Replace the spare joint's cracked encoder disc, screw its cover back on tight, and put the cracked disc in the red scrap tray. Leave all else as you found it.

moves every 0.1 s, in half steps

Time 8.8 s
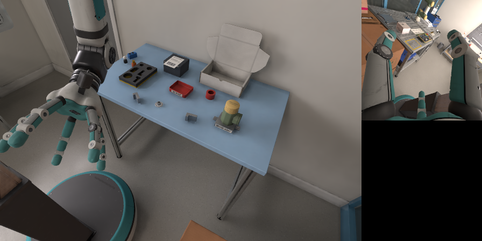C548 R446580299489532406409535522158t500410647i585472647m553573647r447573647l415472647e451459358

R498498499
B500496500
B501485500
B503471500
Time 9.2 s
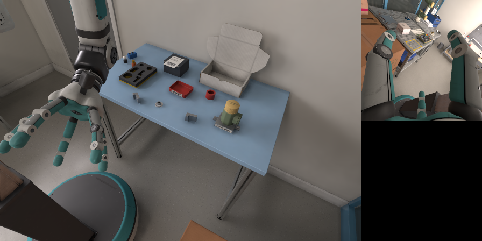C548 R449580298489531406409535522158t500410647i585472647m553573647r447573647l415472647e454459357

B504459501
B505451501
B505448501
B505450500
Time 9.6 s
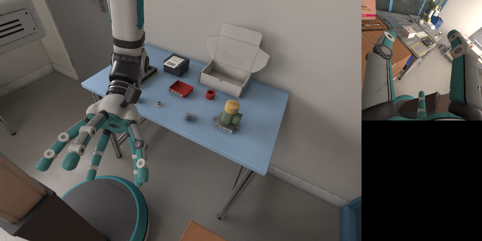C548 R471580289489532406409535522158t500410647i585472647m553573647r447573647l415472647e473459349

B504455500
B503465500
B502478501
hold
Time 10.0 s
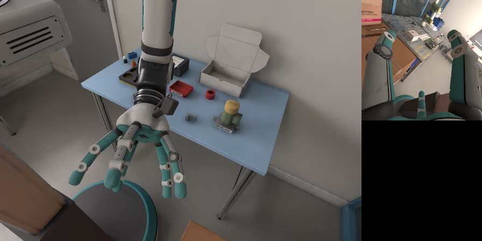C548 R484581284489532406409535522158t500410647i585472647m553573647r447573647l415472647e488459344

R492498503
hold
hold
hold
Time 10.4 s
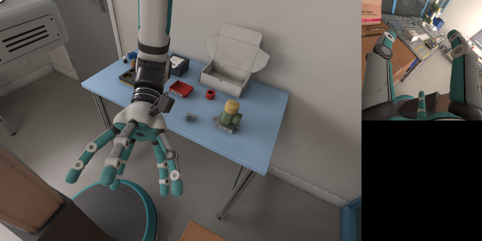C548 R482580285490532406409535522158t500410647i585472647m553573647r447573647l415472647e488459344

hold
hold
hold
hold
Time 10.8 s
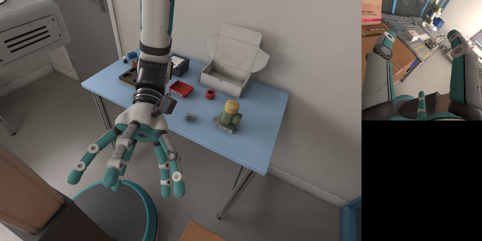C548 R483580285490532406409535522158t500410647i585472647m553573647r447573647l415472647e488459344

R498502499
R498512499e500514500
R498524499e498526499
R497536501e500536500
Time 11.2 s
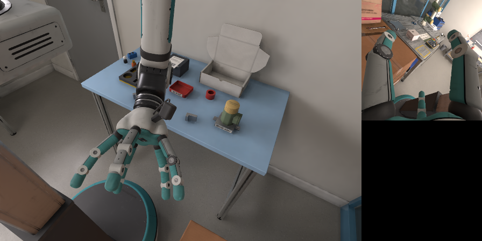C548 R483585285490532406409535522158t500410647i585472647m553573647r447573647l415472647e488462344

R497544501e504546502
R498548499e506550501
R498544499e503544499
R498538499e500540500
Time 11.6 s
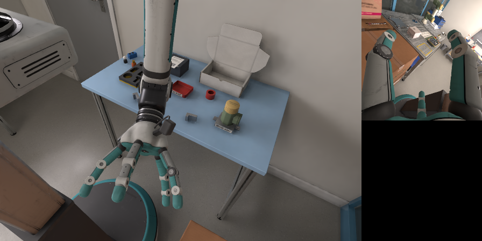C548 R483595285490532406409535522158t500410647i585472647m553573647r447573647l415472647e489473344

R498538499e500538500
R497536501e498536499
R497538501e500540500
R498536499e500538500
